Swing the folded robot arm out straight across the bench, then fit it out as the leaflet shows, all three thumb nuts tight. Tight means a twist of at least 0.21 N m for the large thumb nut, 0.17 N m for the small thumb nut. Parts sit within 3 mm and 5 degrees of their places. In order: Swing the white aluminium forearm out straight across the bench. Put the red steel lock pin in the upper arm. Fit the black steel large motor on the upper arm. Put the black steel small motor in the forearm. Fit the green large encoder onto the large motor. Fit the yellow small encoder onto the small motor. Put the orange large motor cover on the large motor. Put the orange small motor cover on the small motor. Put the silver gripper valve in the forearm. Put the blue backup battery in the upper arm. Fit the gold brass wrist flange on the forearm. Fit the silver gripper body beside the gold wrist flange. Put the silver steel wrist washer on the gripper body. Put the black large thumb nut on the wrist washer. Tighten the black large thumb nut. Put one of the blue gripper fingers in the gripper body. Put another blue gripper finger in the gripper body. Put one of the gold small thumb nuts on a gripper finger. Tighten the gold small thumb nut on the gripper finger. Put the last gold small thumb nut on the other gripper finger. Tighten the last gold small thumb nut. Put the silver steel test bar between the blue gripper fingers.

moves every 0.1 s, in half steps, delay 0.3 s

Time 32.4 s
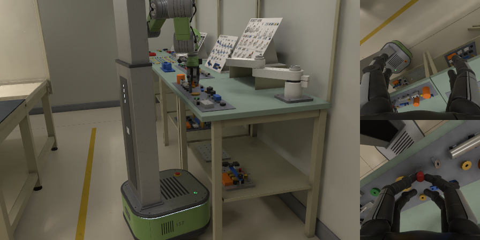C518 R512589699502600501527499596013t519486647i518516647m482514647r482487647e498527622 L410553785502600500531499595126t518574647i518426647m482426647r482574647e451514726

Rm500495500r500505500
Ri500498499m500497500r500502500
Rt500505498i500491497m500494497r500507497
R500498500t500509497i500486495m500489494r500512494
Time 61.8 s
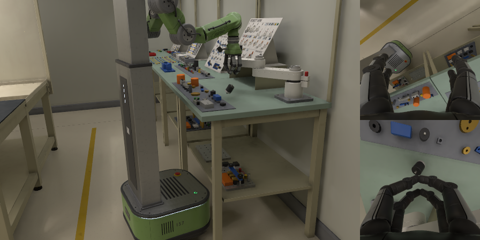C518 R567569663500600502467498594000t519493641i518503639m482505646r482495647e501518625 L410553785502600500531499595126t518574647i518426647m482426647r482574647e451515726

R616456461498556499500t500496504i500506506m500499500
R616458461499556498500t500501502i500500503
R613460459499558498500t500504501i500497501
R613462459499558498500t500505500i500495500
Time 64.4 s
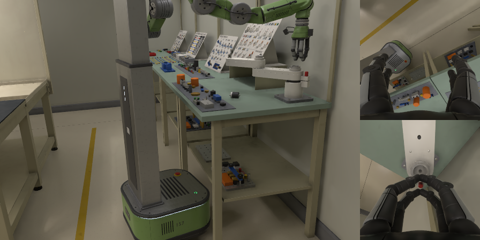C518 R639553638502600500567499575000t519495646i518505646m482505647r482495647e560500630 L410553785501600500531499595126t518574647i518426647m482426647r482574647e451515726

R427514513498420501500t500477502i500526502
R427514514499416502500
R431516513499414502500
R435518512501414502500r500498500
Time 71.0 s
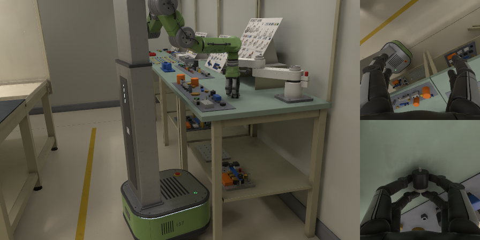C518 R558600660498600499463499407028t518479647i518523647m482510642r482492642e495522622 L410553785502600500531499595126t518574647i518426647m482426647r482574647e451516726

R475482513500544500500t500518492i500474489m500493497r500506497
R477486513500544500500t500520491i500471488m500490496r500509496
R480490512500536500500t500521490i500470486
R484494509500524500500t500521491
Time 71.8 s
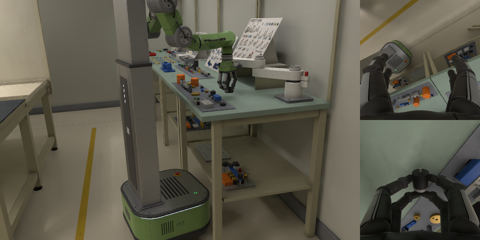C518 R551593665498600500429499429027t519480646i518523646m482508642r482494642e492521619 L410553785502600500531499595126t518574647i518426647m482426647r482574647e451516726

R499510498
R499522498
R500528500
R500524500
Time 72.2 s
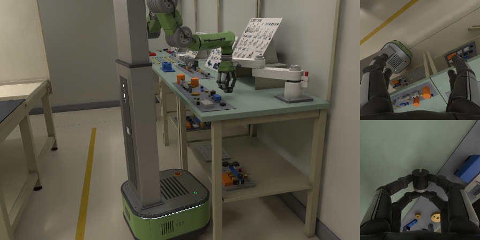C518 R551593666498600501429499430027t519480646i518523646m482508642r482494642e492521619 L410553785502600500531499595126t518574647i518426647m482426647r482574647e451516726

R499518498
R501510498
R502504499
hold
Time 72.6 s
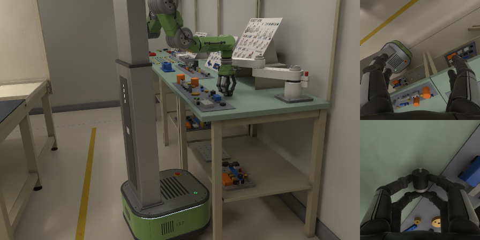C518 R550599666498600500429499430027t519480646i518523646m482508642r482494642e493523619 L410553785502600500531499595126t518574647i518426647m482426647r482574647e451516726

R499502498i500470486m500493496r500506497
hold
R499504498t500516494i500477491m500494498r500505498
Rt500505499i500492498m500498500r500502500
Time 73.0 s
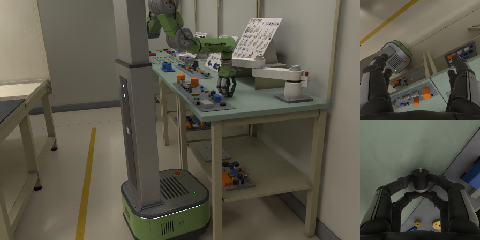C518 R551599666498600501429499430027t519480646i518523646m482508642r482494642e493523619 L410553785502600500531499595126t518574647i518426647m482426647r482574647e451516726

Rt500499500i500501500m500500501r500499500
Rt500499500i500501500m500501500
Rt500498499i500502500m500503500r500498500
Rt500498500i500502500r500497501
Rt500495500i500505500m500510502r500490502
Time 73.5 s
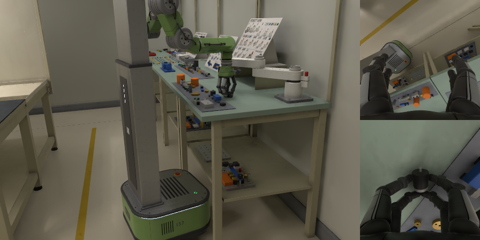C518 R551599666498600501429499430031t519478647i518525647m482508642r482494641e493523619 L410553785502600500531499595126t518574647i518426647m482426647r482574647e451516726

Rt500490500i500509500m500521503r500477504
Rt500493500i500507500m500519504r500478504
Ri500503500
Rt500499500i500499500m500506501
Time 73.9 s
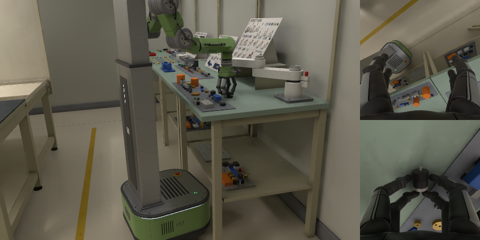C518 R551600666498600501429499430041t519473647i518529647m482517644r482485643e493523619 L410553785502600500531499595126t518574647i518426647m482426647r482574647e451516726

Ri500499500
hold
Rm500501500
hold
R501498498509500510500
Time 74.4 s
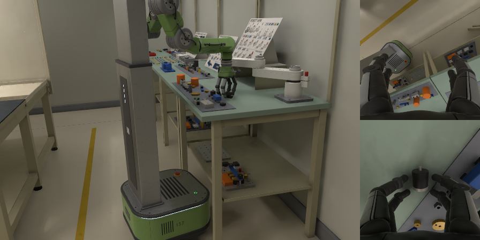C518 R551600666498600501429499430048t519468647i518532647m482531646r482469646e493523619 L410553785502600500531499595126t518574647i518426647m482426647r482574647e451516726

R503496495520500519500
R505494495525500522500
R505494495525500522500
R507496494523500523500
R505496495524500524500
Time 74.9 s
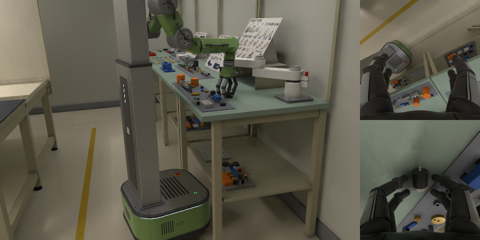C518 R550599665487598512429499430048t519468647i518532647m482531646r482469646e493523621 L410553785502600500531499595126t518574647i518426647m482426647r482574647e451516726

R505496495524500524500
R505498495524500524500
R507498494523500523500
R507498494525500522500
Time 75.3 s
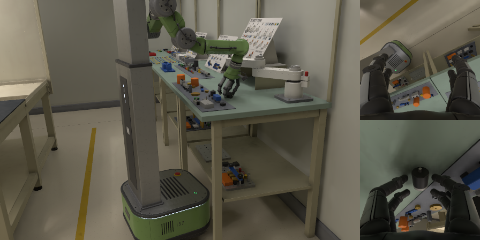C518 R551598665470591529429499429048t519468647i518532647m482531646r482469646e499523624 L410553785502600500531499595126t518574647i518426647m482426647r482574647e451516726

R504498493526500524500
R504498493524500524500
R504500493523500523500
R505500495523500521500
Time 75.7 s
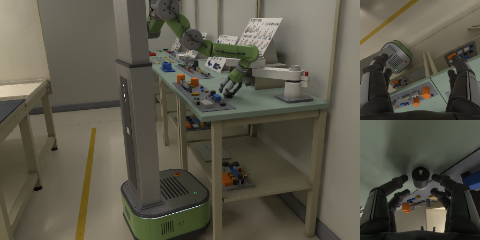C518 R552597664456578545429500429048t519468647i518532647m482531646r482469646e508526625 L410553785502600500531499595126t518574647i518426647m482426647r482574647e451516726

R503500495515500515500
R501498498
hold
hold
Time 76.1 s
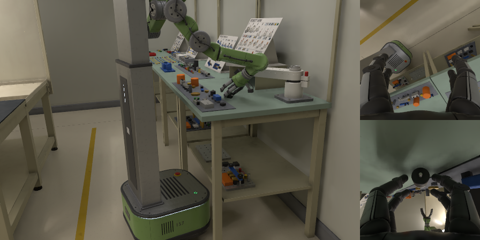C518 R553596663446563555429501430048t519468647i518532647m482531646r482469646e516527625 L410553785502600500531499595126t518574647i518426647m482426647r482574647e451516726

hold
hold
Rt500505500i500494500m500495500r500505500e491512498
Rt500511500i500489500m500489500r500510500
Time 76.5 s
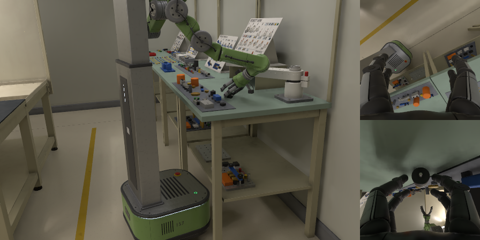C518 R553596663445563555429500429048t519468646i518532647m482531646r482469646e517527625 L410553785502600500531499595126t518574647i518426647m482426647r482574647e451516726

Rt500512500i500488500m500489500r500511500
Rt500512500i500488500m500489500r500511500
Rt500506500i500501499m500489500r500511500
Rt500504498i500492497m500496499r500503499
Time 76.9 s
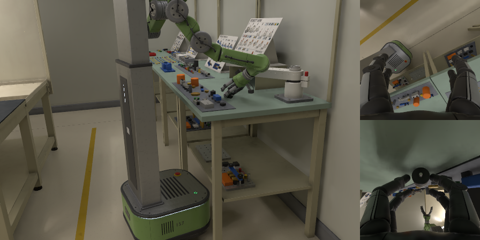C518 R553596663445563555429500430031t519477647i518525647m482523646r482476646e516528625 L410553785502600500531499595126t518574647i518426647m482426647r482574647e451516726

Rt500511495i500481493m500488495r500511495
Rt500517492i500469488m500481490r500519490
Rt500519492i500469487m500481490r500520490
Rt500521492i500468487m500486493r500515493
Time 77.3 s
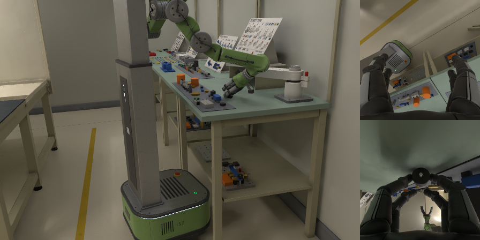C518 R553596663445563555429500429029t519479647i518524647m482514645r482485645e516528625 L410553785502600500531499595126t518574647i518426647m482426647r482574647e451516726

Rr500511495
hold
Ri500469487r500511495
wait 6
R499494498
R499490498498500499500
R496488501491500490500
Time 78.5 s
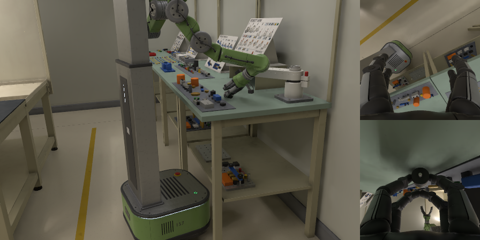C518 R553596663445563555429500429027t519480647i518523647m482505641r482494641e516528625 L410553785502600500531499595126t518574647i518426647m482426647r482574647e451516726

R495486504482500482500
R493486504477500477500
R495486504474500476500
R493486506476500476500
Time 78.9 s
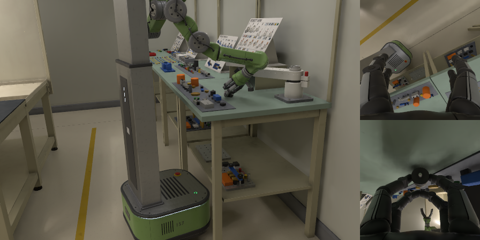C518 R552594664450570551429500429027t519480647i518523647m482505641r482494641e511528625 L410553785501600500531499595126t518574647i518426647m482426647r482574647e451516726

R495488505477500477500
R495488504477500477500
R494490502477500477500
R495490504477500477500
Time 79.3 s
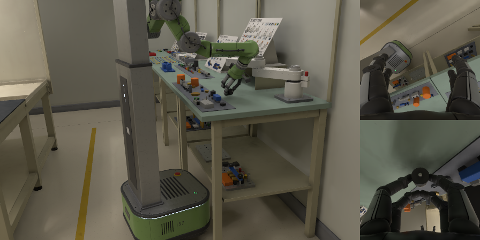C518 R552592665464586536429500430027t519480647i518523647m482505641r482494641e501527625 L410553785502600500531499595126t518574647i518426647m482426647r482574647e451516726

R495490504477500477500
R495490504477500477500
R495490504477500477500
R495492504476500476500
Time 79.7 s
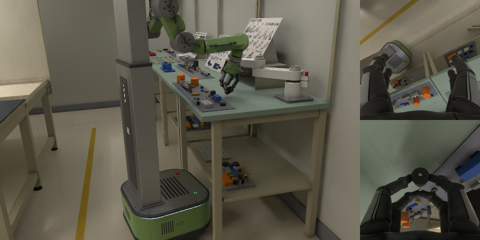C518 R551591665479596520429499430027t519480647i518523647m482505641r482494641e494527622 L410553785501600500531499595126t518574647i518426647m482426647r482574647e451516726

R497492503477500477500
R498494501486500487500
hold
R499500498500500500500
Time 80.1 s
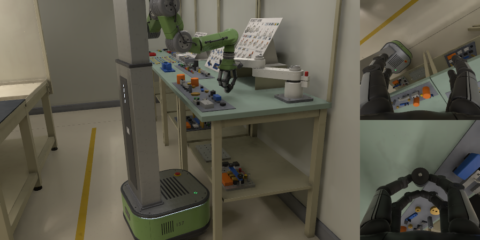C518 R551590666496600503429499430027t519480647i518523647m482505641r482494641e491526619 L410553785502600500531499595126t518574647i518426647m482426647r482574647e451516726

hold
R498498501
R484494502500496500500
R469490507500490500500
R447486511500480500500
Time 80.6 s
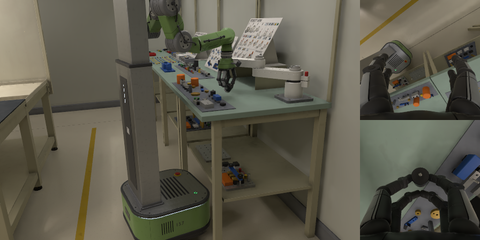C518 R550590666498600501429499430027t519480647i518523647m482505641r482494641e491526618 L410553785502600500531499595126t518574647i518426647m482426647r482574647e451516726

R434482515500474500500
R432484515500474500500
R437488514500476500500
R451496510501482502500
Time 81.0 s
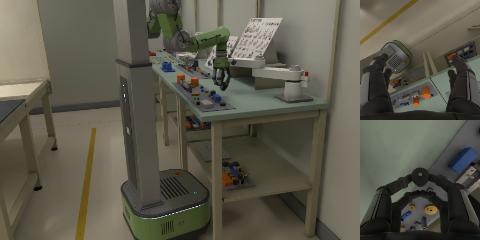C518 R540587668498600500438499421027t519480647i518523647m482505641r482494641e488525613 L410553785502600500531499595126t518574647i518426647m482426647r482574647e451516726

R466502504501490502500
R483504499
R493502498
hold
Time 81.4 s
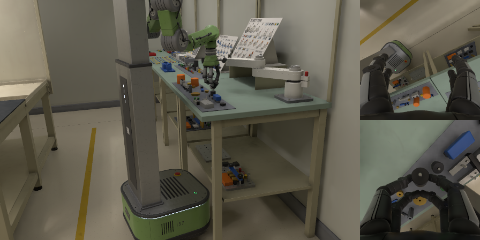C518 R530586670499600499449499414027t519480647i518523647m482505641r482494641e487524608 L410553785502600500531499595126t518574647i518426647m482426647r482574647e451516726

hold
R498500501495500489500
R496504501488500479500
R496504501484500473500
R498504501484500473500
